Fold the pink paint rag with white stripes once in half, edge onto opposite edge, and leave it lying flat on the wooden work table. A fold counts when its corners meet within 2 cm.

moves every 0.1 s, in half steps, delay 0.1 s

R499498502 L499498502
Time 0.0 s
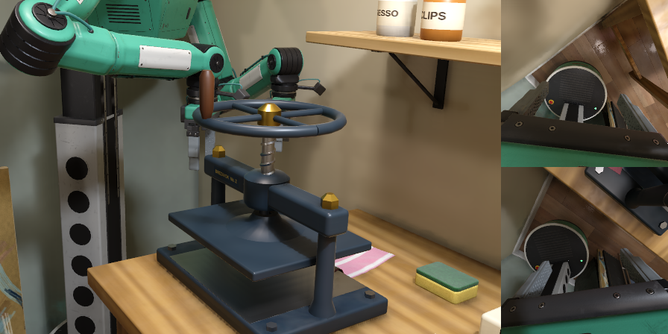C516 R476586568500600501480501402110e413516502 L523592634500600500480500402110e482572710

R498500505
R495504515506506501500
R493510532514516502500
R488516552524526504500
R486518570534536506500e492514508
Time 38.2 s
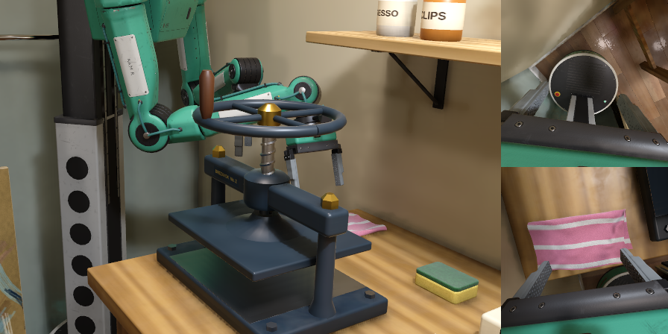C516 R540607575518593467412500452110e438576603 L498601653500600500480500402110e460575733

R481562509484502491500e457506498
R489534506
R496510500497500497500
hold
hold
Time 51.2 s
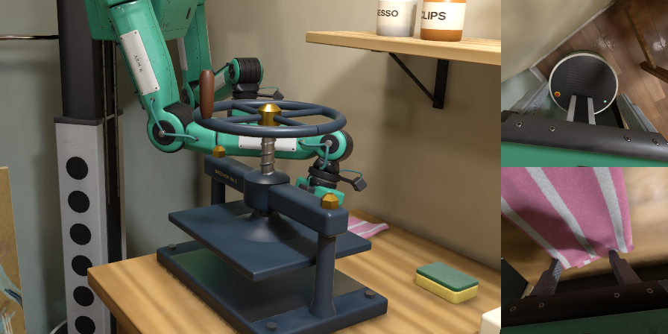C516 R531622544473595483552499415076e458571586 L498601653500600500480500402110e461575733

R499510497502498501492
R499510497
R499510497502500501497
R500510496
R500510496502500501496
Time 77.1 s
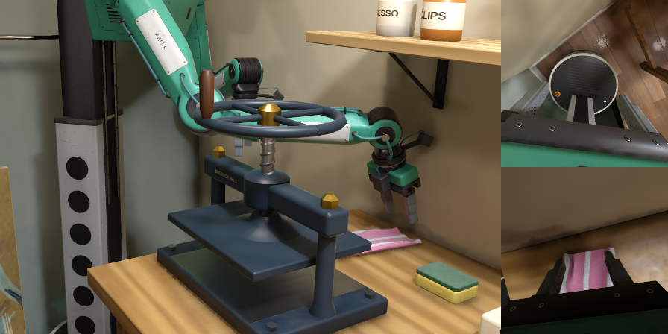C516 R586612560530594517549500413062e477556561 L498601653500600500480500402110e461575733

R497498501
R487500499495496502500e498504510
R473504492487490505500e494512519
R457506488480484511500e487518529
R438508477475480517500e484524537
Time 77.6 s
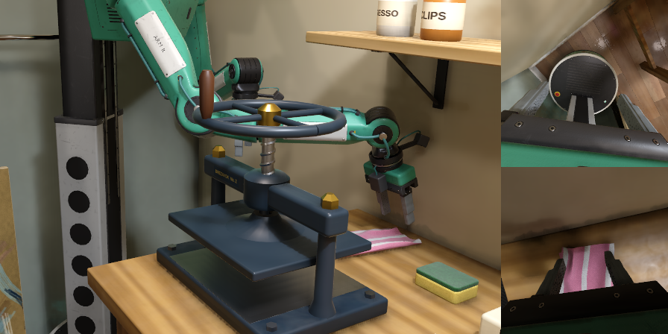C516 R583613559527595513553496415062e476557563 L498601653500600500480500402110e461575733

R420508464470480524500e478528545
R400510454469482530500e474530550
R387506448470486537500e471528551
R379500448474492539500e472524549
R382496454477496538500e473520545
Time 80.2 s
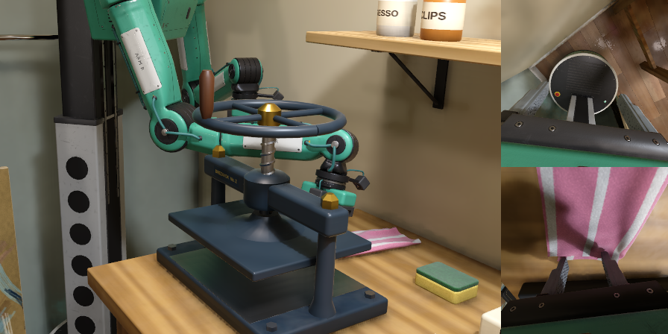C516 R537623538480596479570499428052e461570582 L498601653500600500480500402110e461575733

R496508494498520499504
R496508494500518500500
R495508496500516500500
R495508496498512499500
hold
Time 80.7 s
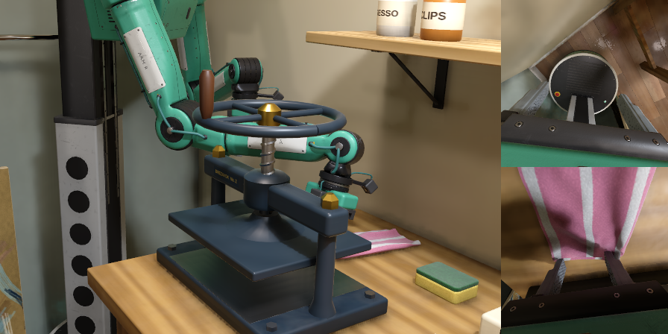C516 R537623537476595482556499417062e464568582 L498601653500600500480500402110e461575733

hold
R496504498
R496498498
R496490498
R498478499
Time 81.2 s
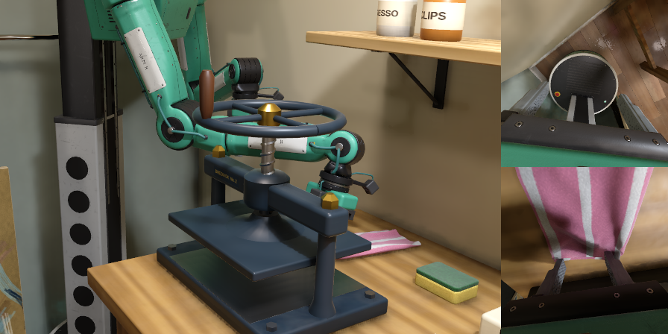C516 R537622536476595482555499417062e464568582 L498601653500600500480500402110e461575733

R500458504
R501444512499502497540
R499444526500514491540
R497452542498530484535
R494458558496540479500e489508569
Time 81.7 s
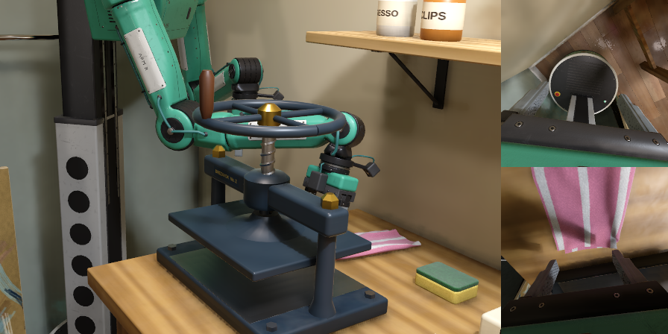C516 R537612539478596483552496415096e464569584 L498601653500600500480500402110e461575733

R493462565495544476500e486508581
R498468565496546474500e483506573
R503474558496548474500e477506547
R509480548496548474500e472508523
R510486537496546474500e470508509
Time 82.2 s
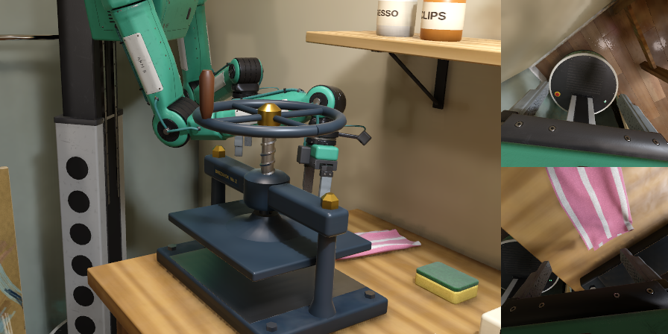C516 R537603555494599485512486402110e458571602 L498601653500600500480500402110e461575733

R512490532496546474500e471508502
R515490531496546474500e474508504
R516492533499544473500e477506516
R518490534497546472500e478504514
R517490531497546472500e478504505
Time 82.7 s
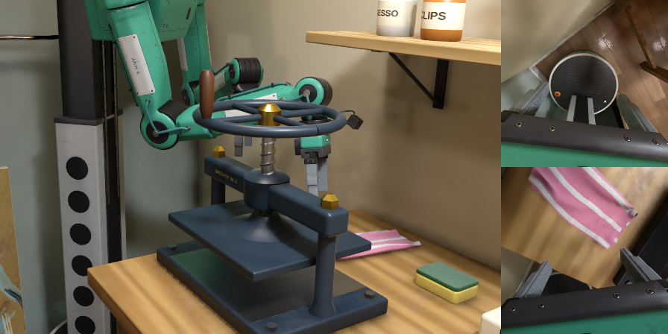C516 R541601564511597480467485407110e451573604 L498601653500600500480500402110e461575733

R517490530497546472500e477506497
R516492529496546474500e483504503
R516492529496544474500e488502508
R513492525496536479500e491502505
R509492519498528484500e494500508
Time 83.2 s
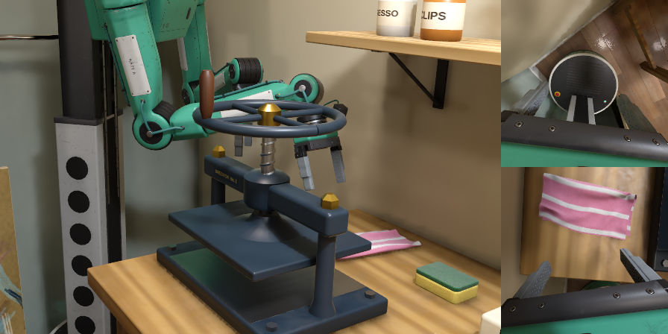C516 R546598573524592468427496432110e445574606 L498601653500600500480500402110e461575733

R504496511500516491500
hold
hold
hold
hold
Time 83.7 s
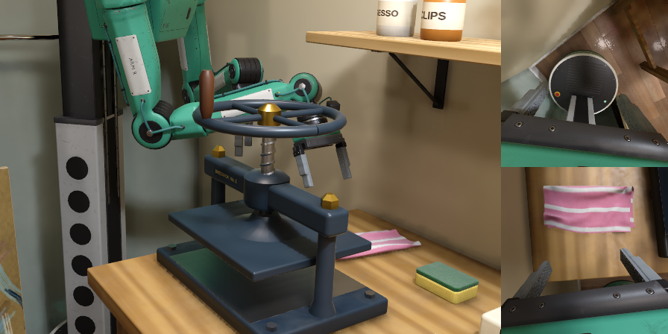C516 R547598575526590465420500440110e445574607 L498601653500600500480500402110e461575733

hold
R498498499
hold
hold
R498498499
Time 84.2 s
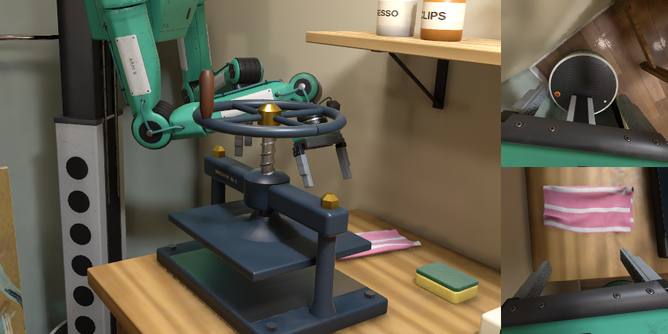C516 R547598574526590465420500439110e445574607 L498601653500600500480500402110e461575733

done
